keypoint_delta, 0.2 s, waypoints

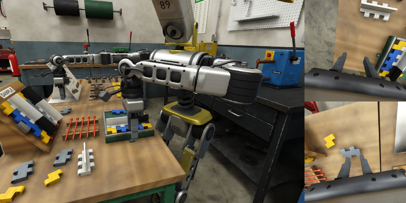R -519 317 938, 0 100 0, -33 0 95, 29. L -60 281 493, 0 100 0, -31 0 95, 52. Base. Camera 412, 1 34 94, 100 -2 0

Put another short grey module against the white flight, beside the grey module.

R501499501500500500500500500 L501499501 B525500500
